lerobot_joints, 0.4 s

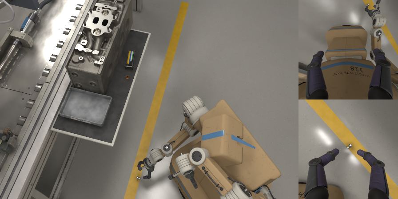R joints 13 0 -9 95 12 -57 85, 432 -247 145, 42 -1 -91, 2 -100 2, 47, tips 0 -33 146, 0 32 147. L joints 170 -13 -96 81 -74 66 -79, 313 -24 665, -19 0 -98, 0 -100 0, 126, tips 0 75 146, 0 -74 147. Torso joints 9. Camera 681 193 2117, -25 -39 -88, -86 50 2
{"right_j1.pos": 12.7, "right_j2.pos": -0.5, "right_j3.pos": -9.3, "right_j4.pos": 94.7, "right_j5.pos": 12.0, "right_j6.pos": -57.5, "right_j7.pos": 85.3, "right_grip.pos": 38, "right_thumb_x.pos": 0.0, "right_thumb_y.pos": -32.5, "right_thumb_z.pos": 146.0, "right_index_x.pos": 0.0, "right_index_y.pos": 31.6, "right_index_z.pos": 146.7, "left_j1.pos": 169.6, "left_j2.pos": -12.8, "left_j3.pos": -96.4, "left_j4.pos": 81.5, "left_j5.pos": -73.7, "left_j6.pos": 65.7, "left_j7.pos": -79.1, "left_grip.pos": 100, "left_thumb_x.pos": 0.0, "left_thumb_y.pos": 74.6, "left_thumb_z.pos": 146.0, "left_index_x.pos": 0.0, "left_index_y.pos": -74.1, "left_index_z.pos": 146.5, "t1.pos": 9.2}

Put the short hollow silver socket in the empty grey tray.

{"right_j1.pos": 20.2, "right_j2.pos": 2.6, "right_j3.pos": 3.0, "right_j4.pos": 75.7, "right_j5.pos": -18.2, "right_j6.pos": -47.7, "right_j7.pos": 80.8, "right_grip.pos": 38, "right_thumb_x.pos": 0.0, "right_thumb_y.pos": -32.7, "right_thumb_z.pos": 146.0, "right_index_x.pos": 0.0, "right_index_y.pos": 31.9, "right_index_z.pos": 146.8, "left_j1.pos": 169.6, "left_j2.pos": -12.8, "left_j3.pos": -96.4, "left_j4.pos": 81.5, "left_j5.pos": -73.7, "left_j6.pos": 65.7, "left_j7.pos": -79.0, "left_grip.pos": 100, "left_thumb_x.pos": 0.0, "left_thumb_y.pos": 74.6, "left_thumb_z.pos": 146.0, "left_index_x.pos": 0.0, "left_index_y.pos": -74.1, "left_index_z.pos": 146.5, "t1.pos": 9.2}
